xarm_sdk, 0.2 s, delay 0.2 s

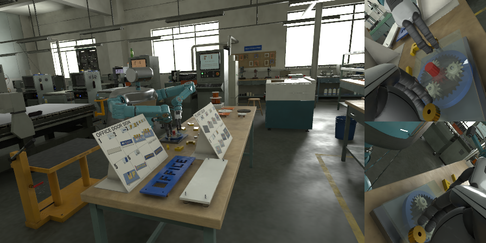R 490 -111 65, 1 8 -100, -48 88 6, 30, tips 15 24 125, 22 69 125, 4 69 126. L 452 54 64, 1 1 -100, -67 74 0, 29, tips 15 -25 125, 21 -69 126, 4 -69 125. Base. Camera 1463 -1292 518, -57 79 -23, 82 57 -6
right.set_servo_cartesian([490.0, -110.8, 65.1, 176.5, 2.9, -151.5])
right.set_gripper_position(262)
right.move_thumb(14.9, 24.4, 124.7)
right.move_index(21.6, 69.0, 125.4)
right.move_middle(3.8, 69.1, 125.6)
left.set_servo_cartesian([451.9, 53.7, 63.9, 179.9, 1.0, -137.7])
left.set_gripper_position(258)
left.move_thumb(14.6, -24.7, 124.5)
left.move_index(20.9, -68.8, 125.6)
left.move_middle(3.8, -68.7, 124.8)
base.move(0.0, 0.0, 0.0)

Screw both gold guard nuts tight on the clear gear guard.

right.set_servo_cartesian([489.7, -110.7, 64.0, 180.1, 4.5, -105.8])
right.move_thumb(15.0, 24.5, 124.8)
right.move_index(21.6, 69.1, 125.4)
right.move_middle(3.9, 69.0, 125.6)
left.set_servo_cartesian([452.9, 52.8, 65.0, 180.6, 0.3, -91.9])
left.set_gripper_position(259)
left.move_thumb(14.7, -24.7, 124.6)
left.move_index(20.9, -68.6, 125.8)
left.move_middle(3.8, -68.8, 124.8)
base.move(0.0, -0.2, 0.0)
